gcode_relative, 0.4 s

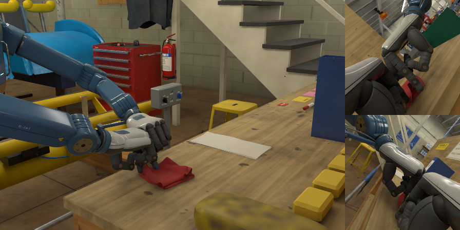R 692 -354 877, 32 26 -91, 72 56 41, 0, tips 30 62 114, 25 66 176, 9 62 105, -14 57 94, -31 55 85. L 738 -326 878, 36 -47 -81, -21 80 -56, 0, tips 30 -63 114, 24 -71 178, 9 -62 106, -14 -57 94, -32 -55 85. Camera 682 -1381 1345, 10 96 -28, 99 -11 -1

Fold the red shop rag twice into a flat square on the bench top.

T1 G91 G1 X-0.3 Y0.2 Z-3.1
T1 M100 (index) -0.8 1.1 0.2
T2 G91 G1 X0.1 Y0.0 Z0.0
